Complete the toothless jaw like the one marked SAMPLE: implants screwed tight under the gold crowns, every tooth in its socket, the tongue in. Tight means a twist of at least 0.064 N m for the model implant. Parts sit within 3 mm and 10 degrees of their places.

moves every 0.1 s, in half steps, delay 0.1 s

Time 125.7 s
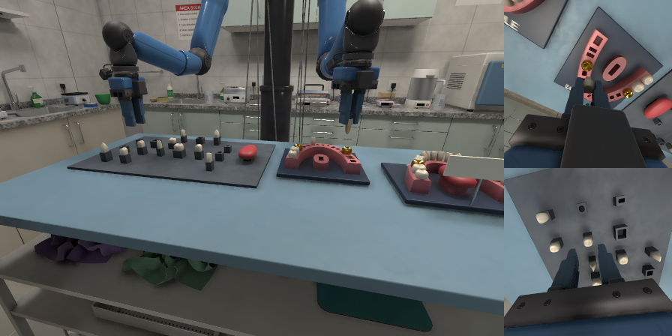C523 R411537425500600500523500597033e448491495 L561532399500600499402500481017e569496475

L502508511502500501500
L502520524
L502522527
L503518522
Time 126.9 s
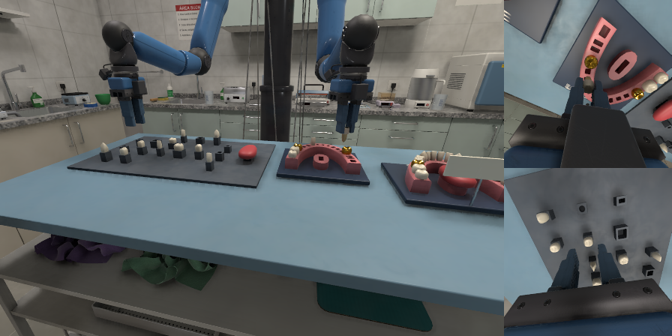C523 R411537425500600500523500597033e448491495 L562540404500600500402500482017e570498481

L500530500
L500526500
L500518500
L502510501
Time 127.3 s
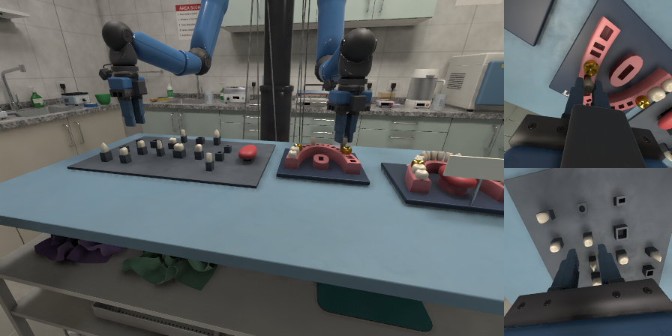C523 R411537425500600500523500597033e448491495 L562546404500600500402500482017e570498482

hold
hold
hold
L499508502500502500500
L499516502
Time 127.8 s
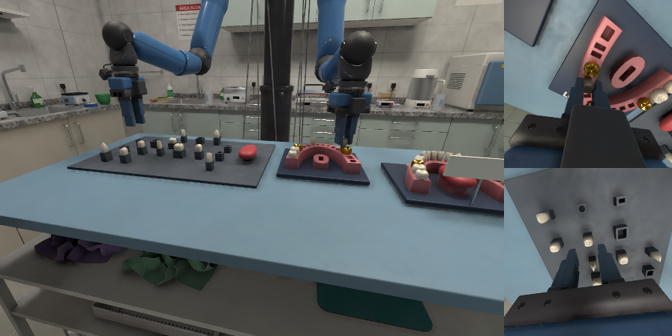C523 R411537425500600500523500597033e448491495 L562546404500600500402500482017e570499482

L499518502
L500516500500500500514
L500512500500500500509
L500506500
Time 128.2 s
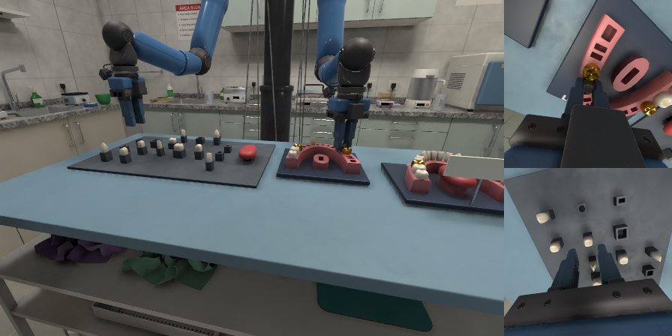C523 R411537425500600500523500597033e448491495 L562550404500600500401500483017e570499483

L500502500
hold
hold
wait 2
R500508500 L500490500
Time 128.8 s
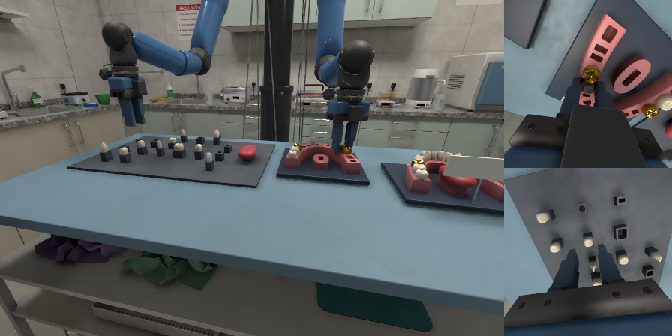C523 R411537425500600500523500597033e448491495 L562551404500600500401500483026e570499483

R500518500 L500480500498500499500
R502520501 L500470500
R502516501 L499464502
R500508500 L499466502
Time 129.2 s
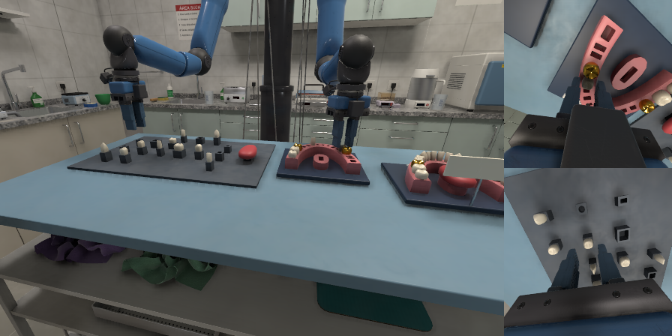C523 R411541425500600500523500597033e448492495 L562546404500600499401500483026e570499483

R500502500 L496474502500498500505
L481486508500492500500
L462496517500486500500
L435500529500476500500
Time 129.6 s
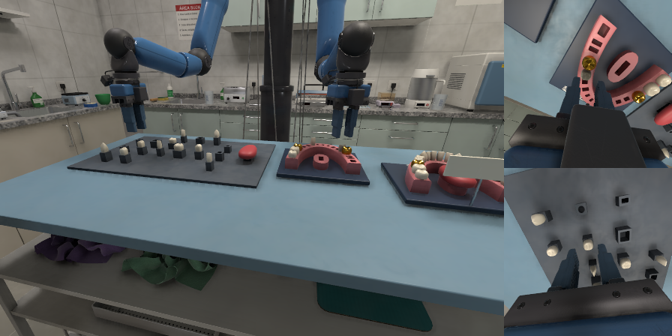C523 R411542425500600500523500597033e448492495 L559542405500600499402500479031e569499484

L414500537500468500500
L399500544500464500500
L391500548500460503500
L388500548500460503500
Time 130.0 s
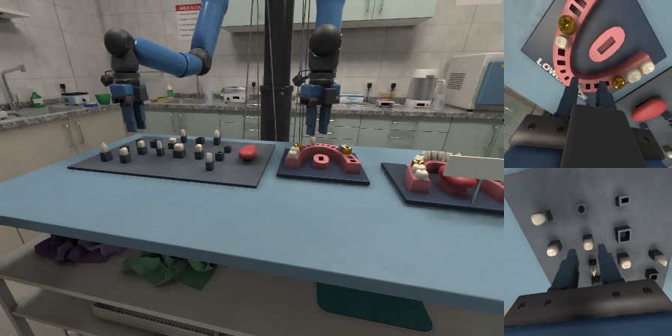C523 R411542425500600500523500597033e448492495 L539542414501600499411501455031e565500488

L388500548502460501500
L389500546502460501500
L389500546499460502500
L388500548499458502500
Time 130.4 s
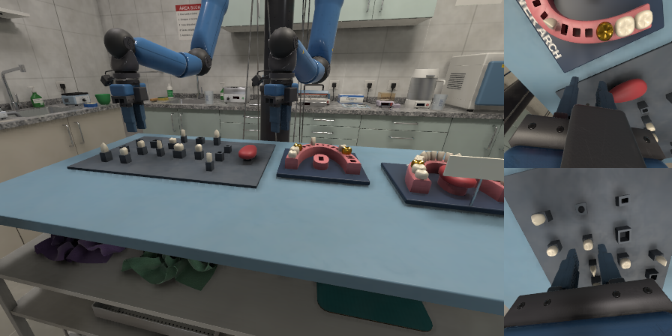C523 R411542425500600500523500597033e448492495 L514542425501600500429500430031e558499489

L388500548500458503500
L388500548500460503500
L389500546502460501500
L397500543502462501500
